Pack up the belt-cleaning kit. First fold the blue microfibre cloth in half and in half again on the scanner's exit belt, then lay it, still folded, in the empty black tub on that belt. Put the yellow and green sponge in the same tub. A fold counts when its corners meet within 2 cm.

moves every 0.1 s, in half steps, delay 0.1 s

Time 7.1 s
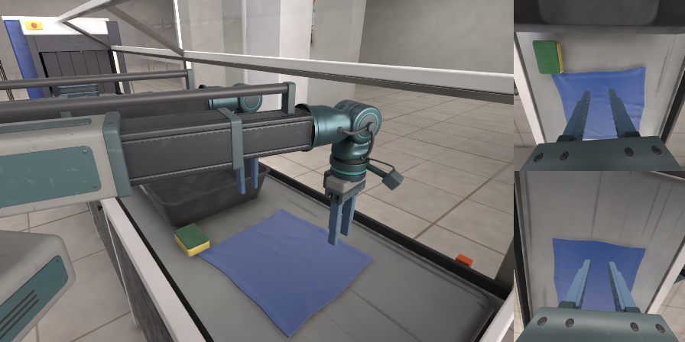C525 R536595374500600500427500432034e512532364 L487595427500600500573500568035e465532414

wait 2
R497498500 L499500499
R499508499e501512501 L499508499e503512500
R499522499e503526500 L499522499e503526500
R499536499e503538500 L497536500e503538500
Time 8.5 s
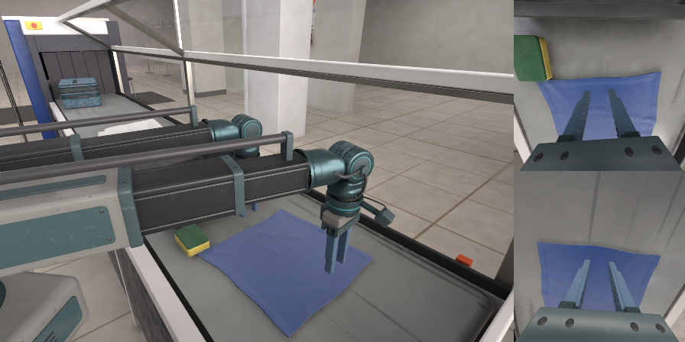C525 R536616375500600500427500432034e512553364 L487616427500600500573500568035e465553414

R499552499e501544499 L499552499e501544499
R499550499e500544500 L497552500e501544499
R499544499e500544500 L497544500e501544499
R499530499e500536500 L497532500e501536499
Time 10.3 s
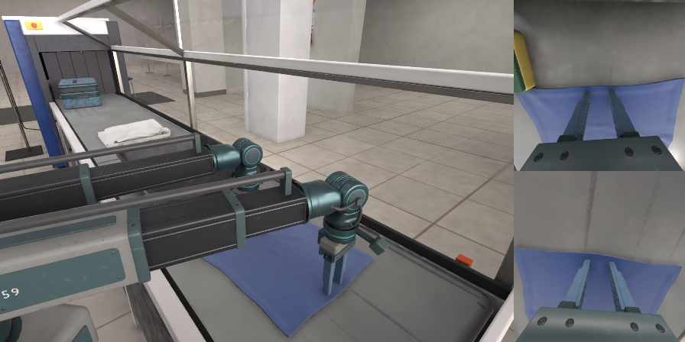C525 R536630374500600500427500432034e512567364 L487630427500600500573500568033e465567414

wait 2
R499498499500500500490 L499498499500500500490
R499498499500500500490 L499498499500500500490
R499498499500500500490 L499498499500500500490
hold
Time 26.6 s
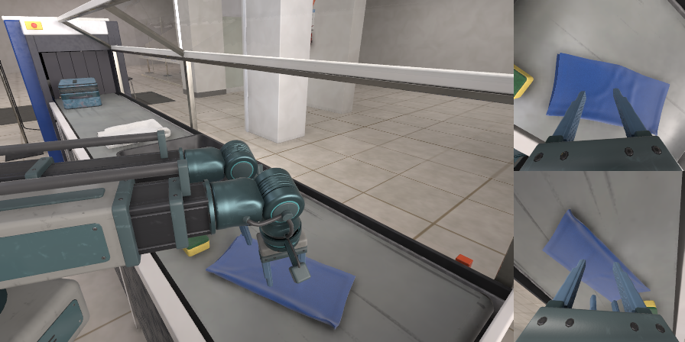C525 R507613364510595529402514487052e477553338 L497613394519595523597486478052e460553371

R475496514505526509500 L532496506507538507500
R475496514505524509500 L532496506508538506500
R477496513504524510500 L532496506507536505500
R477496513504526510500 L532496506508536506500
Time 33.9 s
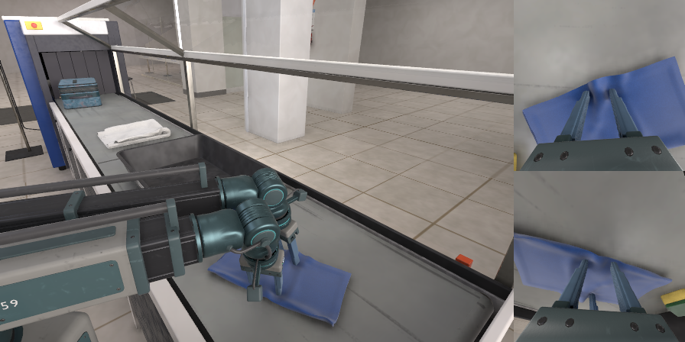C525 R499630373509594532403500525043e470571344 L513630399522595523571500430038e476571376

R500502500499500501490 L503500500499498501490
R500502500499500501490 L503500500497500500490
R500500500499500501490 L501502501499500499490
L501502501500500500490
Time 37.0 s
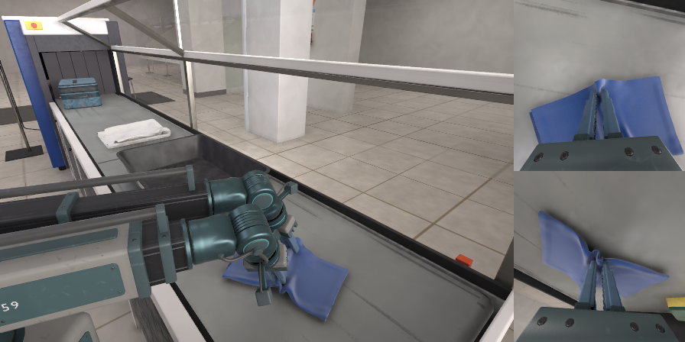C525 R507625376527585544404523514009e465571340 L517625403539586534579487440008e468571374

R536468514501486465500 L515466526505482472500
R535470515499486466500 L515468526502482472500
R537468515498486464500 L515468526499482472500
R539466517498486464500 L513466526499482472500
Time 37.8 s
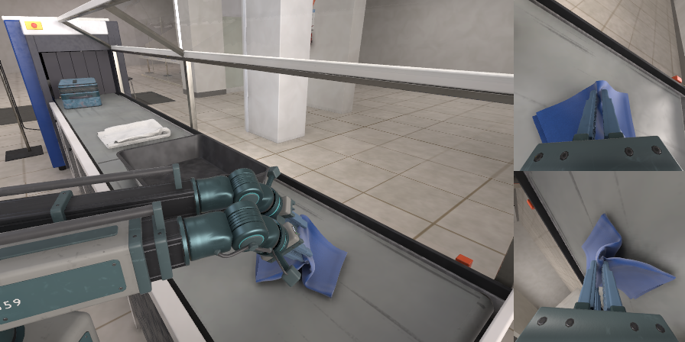C525 R522613384554568550423564495009e465571343 L523613412558568544581457460009e463571376

R544462520491488465500 L516462524495482470500
R544462523491488465500 L517462525493484468500
R547460526488488465500 L517462525492484470500
R548460527488488465500 L516460524492484470500
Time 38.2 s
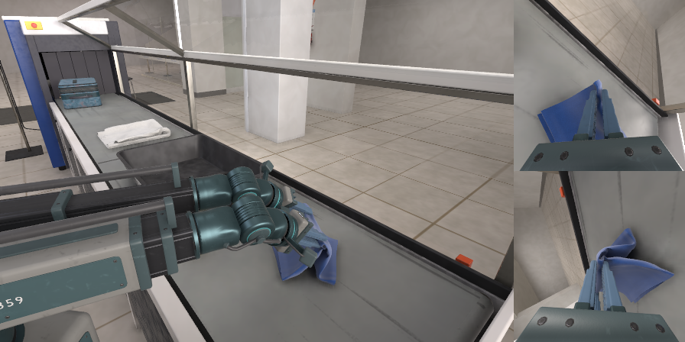C525 R532607389564557551441580484009e468571346 L527607417566557549574439471009e462571378

R548458527488488465500 L517458522491486468500
R549458529488488465500 L519460521491486468500
R551456530488486465500 L519460521491486468500
R549456531489488467500 L520458520489488467500
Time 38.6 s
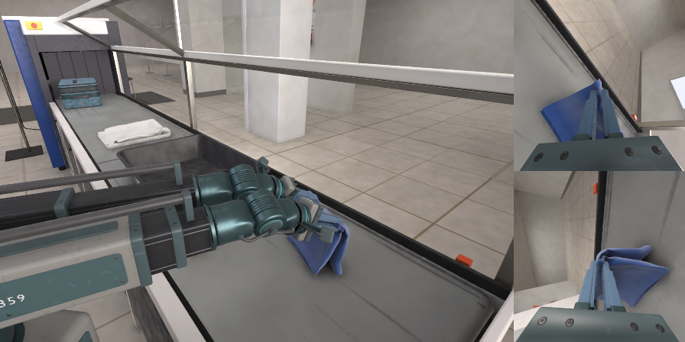C525 R544599396572544553467590471009e476571352 L532598422573544553559420486009e463571381

R548458530489490467500 L519458518488488468500
R538464525490492474500 L515466514490490474500
R527472519493494480500 L511474509495494483500
R514482509 L504484504498498491500
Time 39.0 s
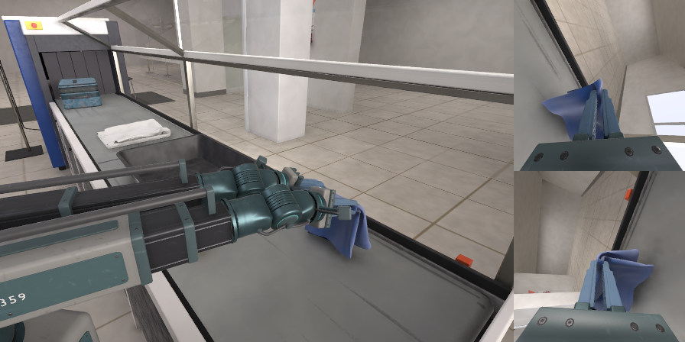C525 R552592402576534556486592463009e481571356 L536592426576534555543410495009e464571382

L499492501499498496500
hold
hold
hold
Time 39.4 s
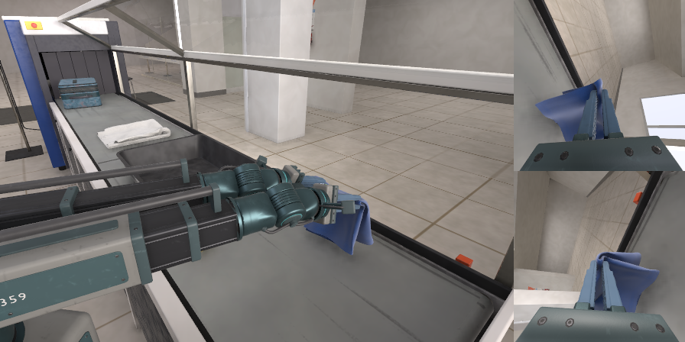C525 R554591403576532556490592461009e483571357 L537591426577531556540408497008e465571382

hold
R480516483494500508500 L477518486494500508500
R461538468488500516500 L459540472488500516500
R450548461483500520500 L450548464484500522500
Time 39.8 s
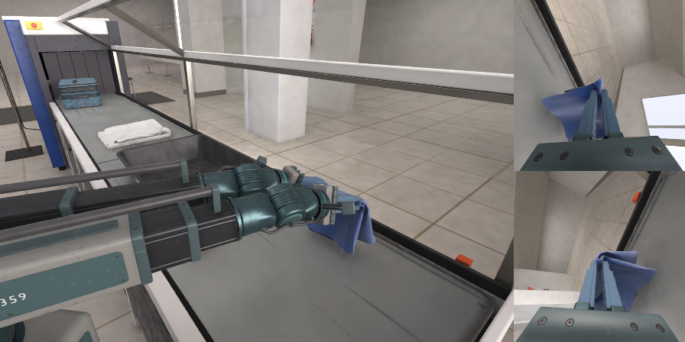C525 R553593402576534556488591460009e482571356 L535592426576534555542409499008e464571382

R451552463482500522500 L450552464483500523500
R451554463483502523500 L450554464483500523500
R451554463481502524500 L447554464483500526500
R450554461481500524500 L447554464483500526500
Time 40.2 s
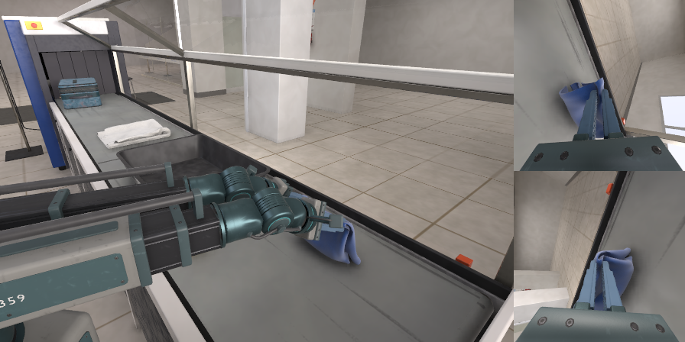C525 R542603394569552551475583450009e476571352 L525603418569552550555417509008e458571378

R450552461480500526500 L447554464480500526500
R447552461478500527500 L446552463478498527500
R447550461478500527500 L446550463480498529500
R446546460480502529500 L444548461480500529500
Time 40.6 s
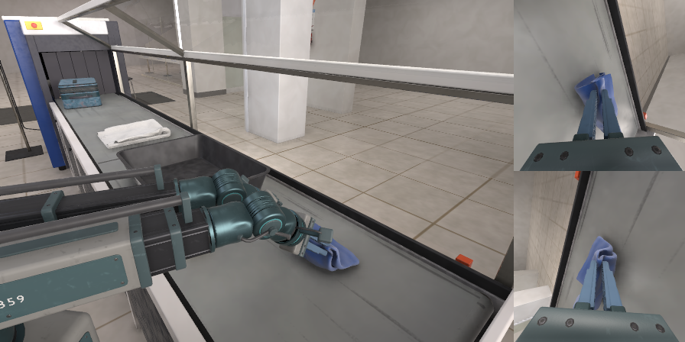C525 R530616386556572541460567438009e472571349 L513616409556572541571433521008e454571375

R444542458481502527500 L443542460481500527500
R442536455480500526500 L439536458483500526500
R442530455480500523500 L439532458481500524500
R451522463485500519500 L450524467486500520500
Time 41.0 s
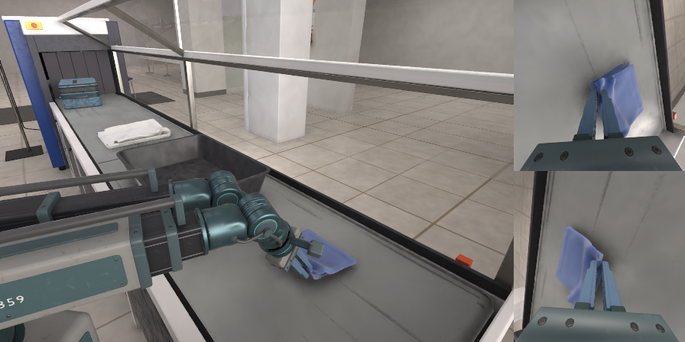C525 R520624378543585532449552431009e470571348 L503624402543584532581448527008e452571373

R466514474489500515500 L465514478489500515500
R481508485 L481508487
L492502497498500504500
R497498497
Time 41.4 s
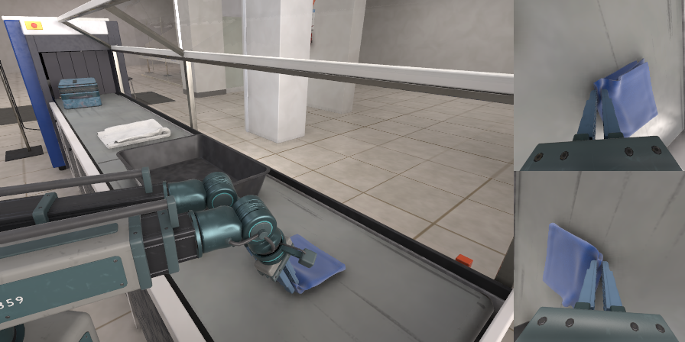C525 R513628373534591526445541427009e468571346 L496628396535591525586459531008e450571373

L497496500
R504494502499500499500 L501494504501500499500
R527484519506500489500 L526484520509500489500
R553470539516500478500 L551470540517500480500
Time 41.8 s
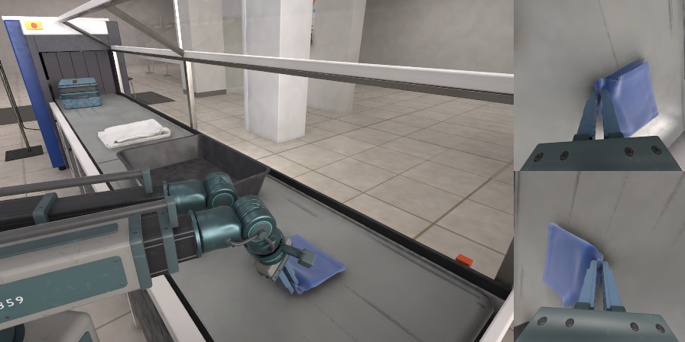C525 R513628373534590526445541427009e468571347 L496628396534591525586459531008e450571372

R566460548519500473500 L565460549520500474500
R566452548520500471500 L565452552522500470500
R561446545522500470500 L559446546522500470500
R554442540522502470500 L554442543522500470500
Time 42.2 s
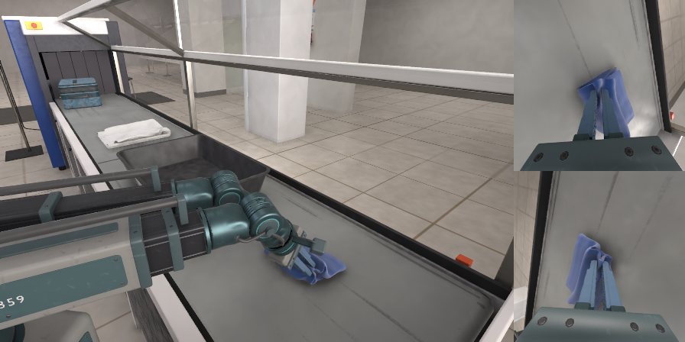C525 R525621382548580536453558433009e472571349 L508621406549580536578442525008e454571375

R553440539522502470500 L553438542522500470500
R554436540522500470500 L553434542522500470500
R557432540520500469500 L556432542522500470500
R557430540520500469500 L556428542522500470500
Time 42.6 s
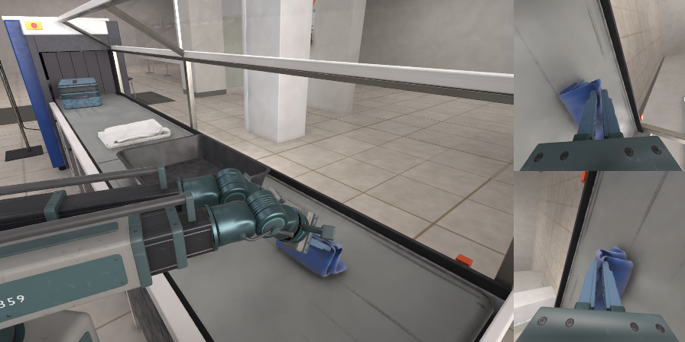C525 R537610391563562547467576444008e474571351 L520610414563562546564424514008e456571376

R557426543522500470500 L555426545522500470500
R556426542520500471500 L554426543522500470500
R546438534517500477500 L545438535517500477500
R533454522512500484500 L531452523512500484500
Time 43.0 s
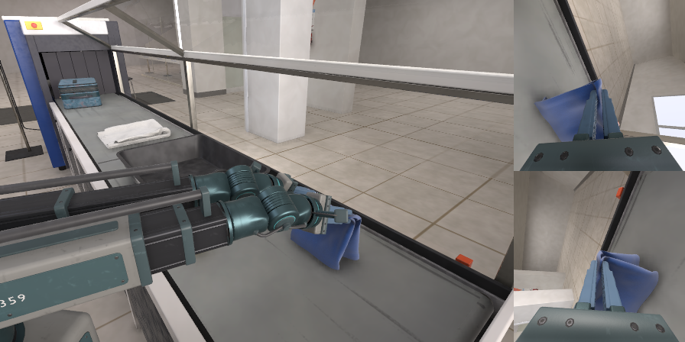C525 R549596400574540554484588456008e480571355 L532596423574540554547412502008e462571380

R515470511508500491500 L516470512508500491500
R504484504 L504484504
R500492500
hold
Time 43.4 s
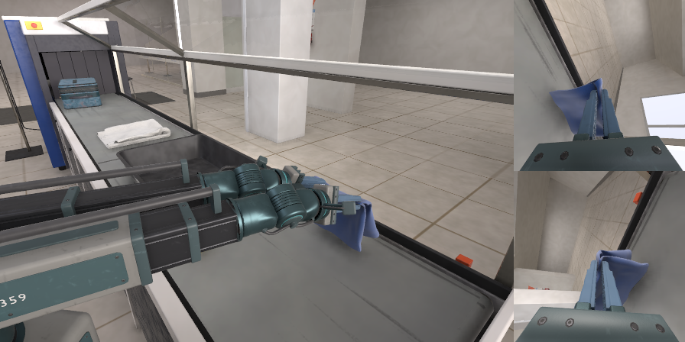C525 R554591403576531557491592461008e483571356 L537591426577532556540408497008e465571382

hold
hold
hold
hold
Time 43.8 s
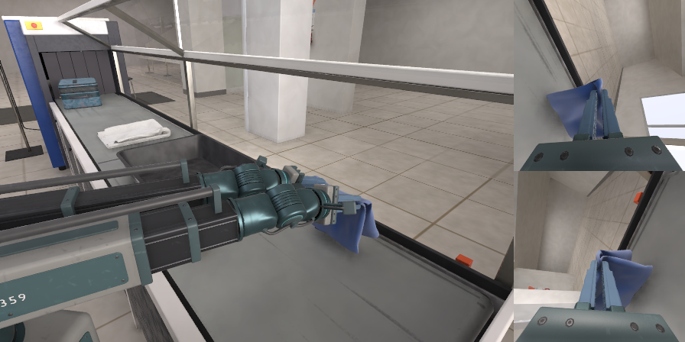C525 R554591403576531557491592461008e483571356 L537591426577532556540408497008e465571382

hold
hold
R499494499500502500500 L497494500499498499500
R499494499508504506500 L497494500491496492500
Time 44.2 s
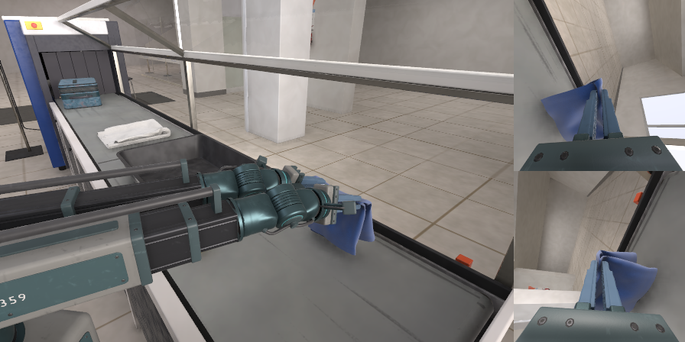C525 R554591403576531557491592461008e483571356 L537591426577532556540408497008e465571382

R499494499518508511500 L497494500482492486500
R499494499522510516500 L497494500478490484500
R499496499522510516500 L497496500478490484500
R499496499516506512500 L497496500484494488500
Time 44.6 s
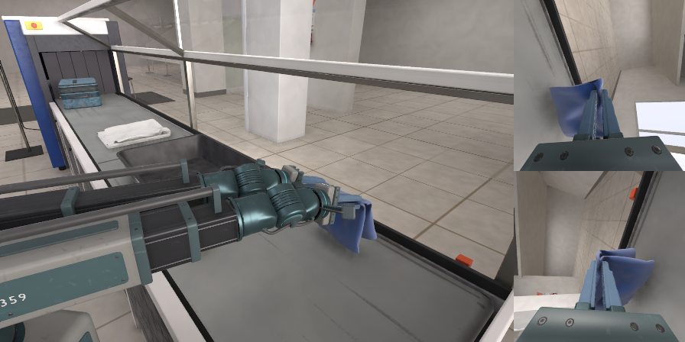C525 R554591403577531556483594472008e483571356 L537591426577531556532406509008e465571382

R499496499512504508500 L497494500489496491500
R499496499507504505500
L497496500499498499500
hold
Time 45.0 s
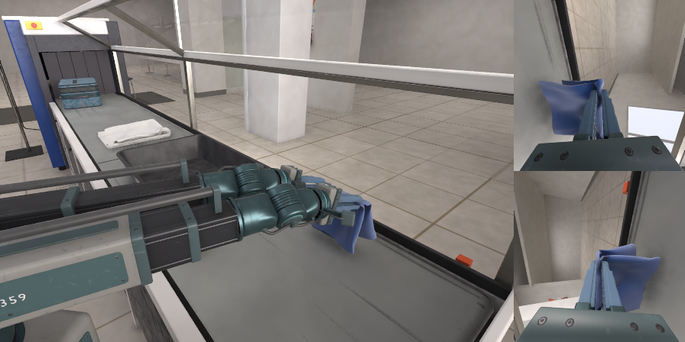C525 R554591403576531556475595481008e483571356 L537591426577531556525405518008e465571382

R497494497
hold
hold
hold
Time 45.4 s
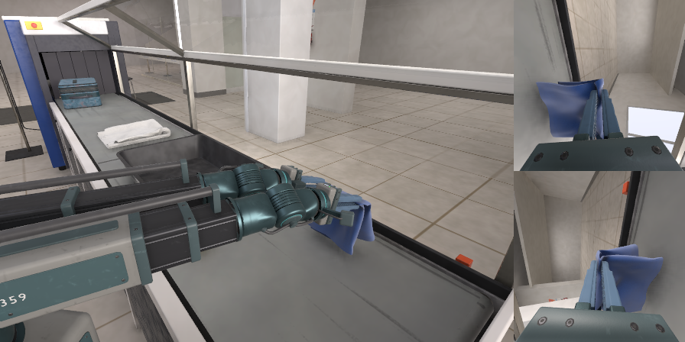C525 R554591403577531556475595481008e483571356 L537591426577531556525405518008e465571382

hold
hold
hold
hold
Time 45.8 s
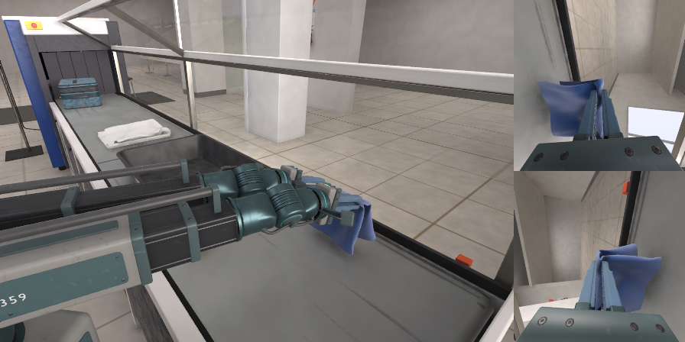C525 R554591403577531556475595481008e483571356 L537591426577531556525405518008e465571382

hold
R480518483494500508500 L480518486494500508500
R459540469486500518500 L459540472486500518500
R451548463484500522500 L448548463483500520500
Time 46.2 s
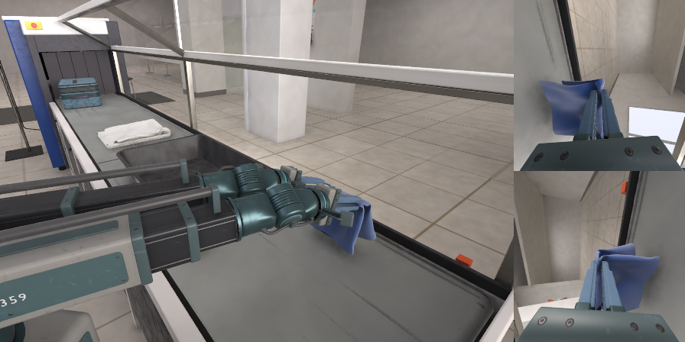C525 R551594401575536555471593478008e480571354 L534594425575536555529407521008e462571381

R451552463483502523500 L450552464483498523500
R451554463481502524500 L451554466483498523500
R451552463481500524500 L450554464481500524500
R451552463481500524500 L447552464481500524500
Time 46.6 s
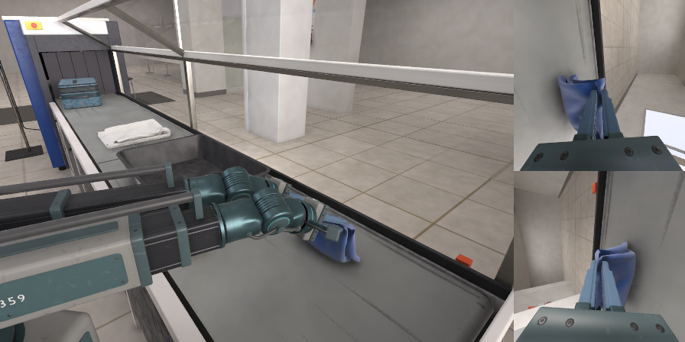C525 R542604394569552551458585469008e476571352 L525603418569552551542414531008e458571377

R450552461480500526500 L447552464481500527500
R448550463481500527505 L447552464481500527500
R447548461480502529500 L446550463480500529500
R446546460478502527500 L444546461480500529500
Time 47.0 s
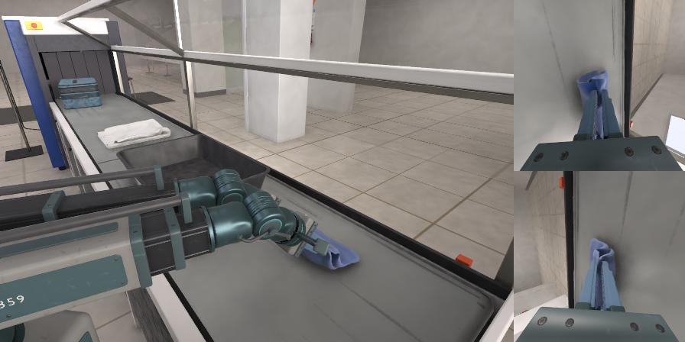C525 R530616386556572542442570458008e472571349 L513616409556572541558430542008e454571375

R444542458478500527500 L444542461481500527500
R443536457480500526500 L440536459481498524500
R443530457483500523500 L440530459483498523500
R453522464486500518500 L451522466486500520500
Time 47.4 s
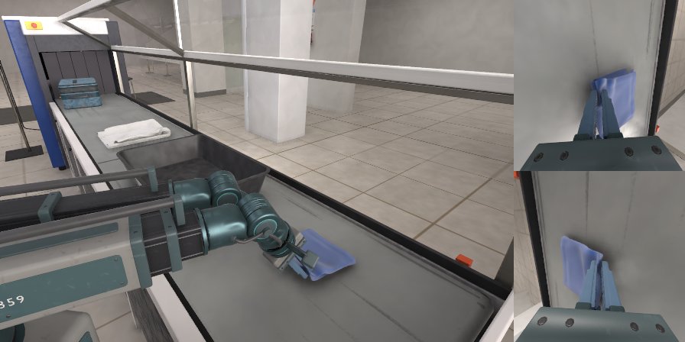C525 R520624378543585532432553450008e470571348 L503624402543584531568446550008e452571373

R466514474489500515500 L466516477489500515500
R482506486 L481508487494500508500
L492500497498500504500
R499498499
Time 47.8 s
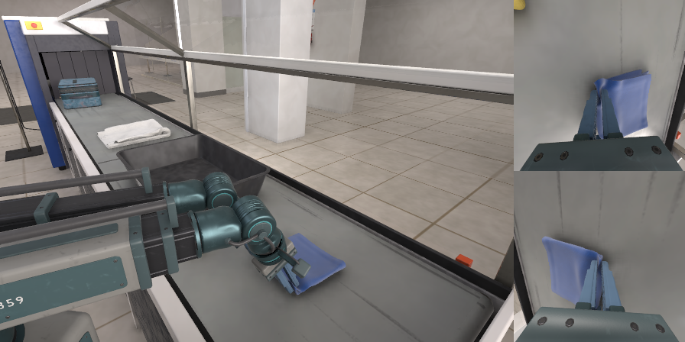C525 R513628373534591526427542446008e468571346 L496628396534591525573458554008e450571372

hold
hold
R499492499e503494503 L497492500e503494500
R499480499e503484503 L497480500e503484500
R499468499e503470503 L497468500e501470501
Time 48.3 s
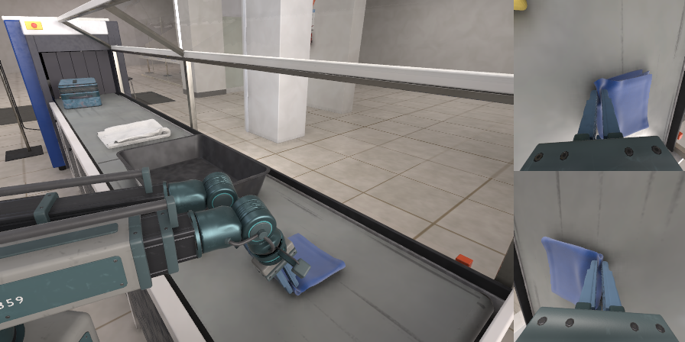C525 R513628373534591525427542446008e468570346 L495628396534591524573458553008e450570372

R500458500e501462501 L499456501e501462501
R500448500e500456500 L499446501e499456499
R499438499e493454495 L499438501e493454495
R499440499e495456497 L497440500e495456497
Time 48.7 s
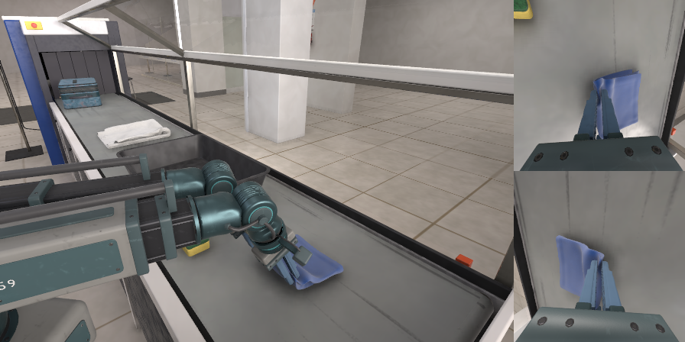C525 R513620373533591525427542446007e468563347 L495620396534591525573458553008e450563372

R499440499e497456500 L497440500e497456497
R500442500e500456500 L499442501e500456500
R499444499e501456501 L499444501e501456501
R499442499e500456500 L497442500e500456500
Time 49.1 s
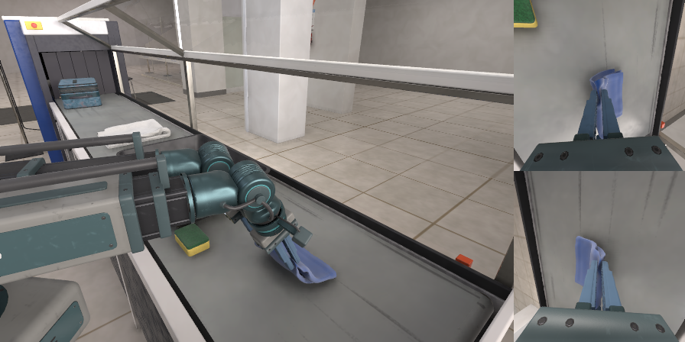C525 R513609373535590526427543447007e467553346 L495609396535590525573457553008e449553372

R499444499e500456500 L497444500e499456499
R499442499e500456500 L497442500e499456499
R500444500e501456501 L499444501e500456500
R500442500e500456500 L497442500e499456499
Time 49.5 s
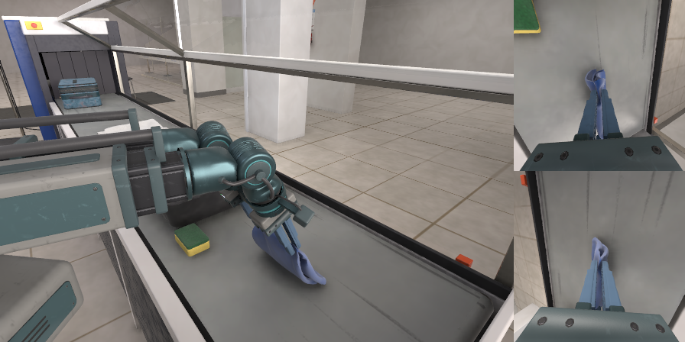C525 R512599373535590526427543447007e467543346 L495599396535590525573457553008e450543372

R499444499e501456501 L497444500e500456500
R499442499e500456500 L497442500e499456499
R499444499e500456500 L497444500e500456500
R499448499e503456503 L497448500e504456502
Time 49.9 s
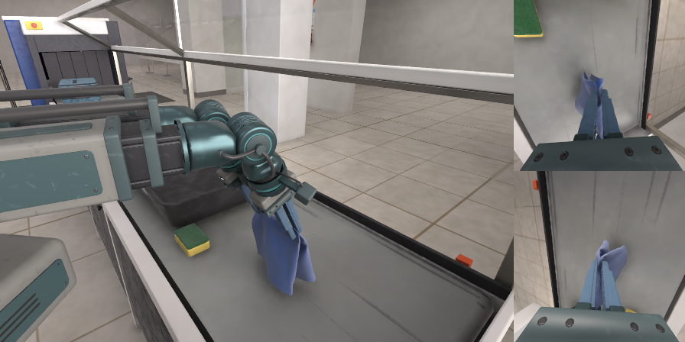C525 R513589373535590526427543447007e467533346 L495589396535590525573457553008e450533372

R499458499e508458506 L497458500e508458503
R499472499e507474505 L499472501e507474505
hold
hold
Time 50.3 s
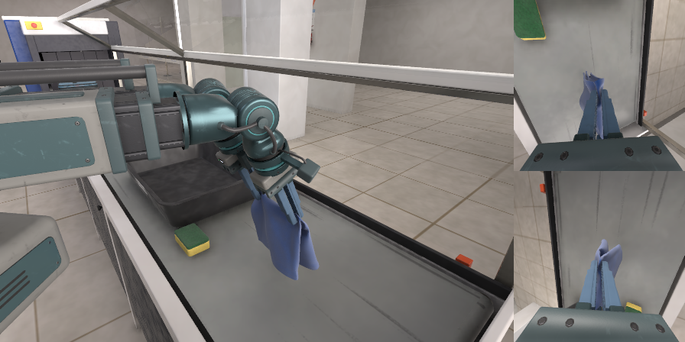C525 R513581373533591525427542446007e468524347 L495581396534591524574459554008e450524372

hold
hold
hold
R469510474489500512500 L466510477491498514500
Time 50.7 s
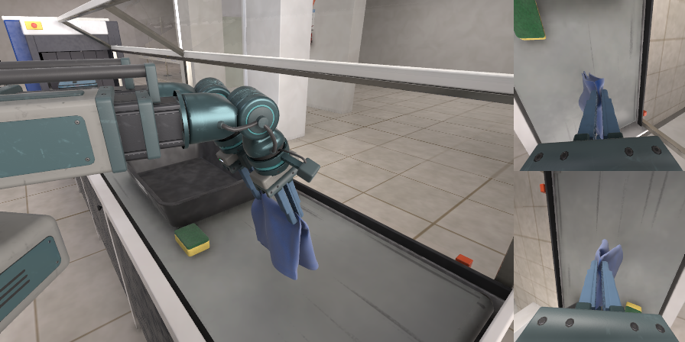C525 R513581373533591525427542446007e468524347 L495581396534591524574458554008e450524373

R437520449480500526500 L435520451480498526500
R423520440477500531500 L420520440477498531500
R423516440474500531500 L420516440477500531500
R423512440474498531500 L421512441477500531500
